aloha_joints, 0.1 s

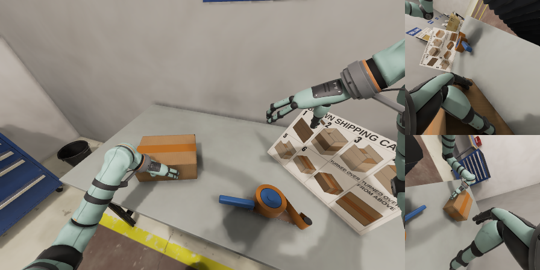R joints 62 58 2 120 140 -130 29, 428 -220 369, 34 -8 -94, 26 97 1, 81, tips 13 -10 103, 17 89 104, 4 90 105. L joints 29 27 -8 109 96 -108 -29, 473 158 58, 30 -2 -95, 4 100 -1, 81, tips 14 11 103, 18 -89 104, 4 -89 106. Torso joints 231. Base. Head 0 33. Camera 156 0 564, 75 0 -66, 0 -100 0
[0.501, 0.476, -0.142, 1.894, 1.678, -1.889, -0.515, 1.00, 0.014, 0.011, 0.103, 0.018, -0.089, 0.104, 0.004, -0.089, 0.106, 1.085, 1.016, 0.034, 2.091, 2.439, -2.261, 0.510, 1.00, 0.013, -0.010, 0.103, 0.017, 0.089, 0.104, 0.004, 0.090, 0.105, 0.231, 0.000, 0.000, 0.000, 0.001, 0.574]

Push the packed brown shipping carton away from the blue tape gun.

[0.599, 0.446, -0.130, 1.724, 1.673, -1.873, -0.653, 1.00, 0.013, 0.010, 0.103, 0.018, -0.089, 0.104, 0.004, -0.090, 0.106, 1.083, 1.016, 0.035, 2.092, 2.439, -2.261, 0.510, 1.00, 0.014, -0.011, 0.103, 0.017, 0.089, 0.104, 0.004, 0.090, 0.105, 0.231, 0.000, 0.000, 0.000, 0.002, 0.574]
